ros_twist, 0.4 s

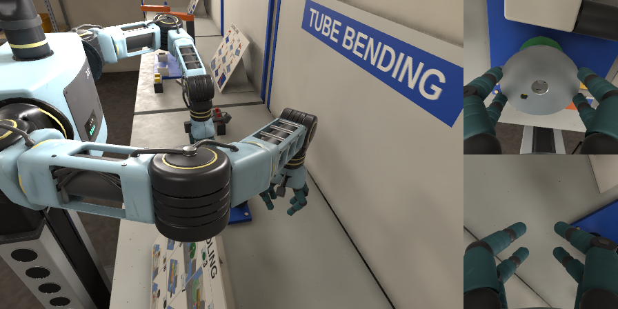R 540 -160 162, 0 0 -100, -86 52 0, 32, tips 18 -24 131, 19 24 131, -19 24 131, -19 -24 131. L 372 95 143, 0 0 -100, 18 -98 0, 86, tips 19 50 131, 19 -52 131, -19 -52 132, -19 51 132. Base. Camera 315 -601 685, 16 77 -62, 98 -20 2

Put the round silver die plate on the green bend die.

right_twist: {linear: {x: 0.000, y: 0.000, z: 0.000}, angular: {x: 0.00, y: 0.00, z: 0.00}}
right_gripper: {position: 0.032}
right_thumb: {thumb_x: 0.000, thumb_y: 0.000, thumb_z: 0.000}
right_index: {index_x: 0.000, index_y: 0.000, index_z: 0.000}
right_middle: {middle_x: 0.000, middle_y: 0.000, middle_z: 0.000}
right_ring: {ring_x: 0.000, ring_y: 0.000, ring_z: 0.000}
left_twist: {linear: {x: 0.001, y: 0.000, z: -0.021}, angular: {x: 0.00, y: -0.02, z: 0.00}}
left_gripper: {position: 0.071}
left_thumb: {thumb_x: 0.000, thumb_y: 0.000, thumb_z: 0.000}
left_index: {index_x: 0.000, index_y: 0.000, index_z: 0.000}
left_middle: {middle_x: 0.000, middle_y: 0.000, middle_z: 0.000}
left_ring: {ring_x: 0.000, ring_y: 0.000, ring_z: 0.000}
cmd_vel: {linear: {x: 0.000, y: 0.000}, angular: {z: 0.000}}
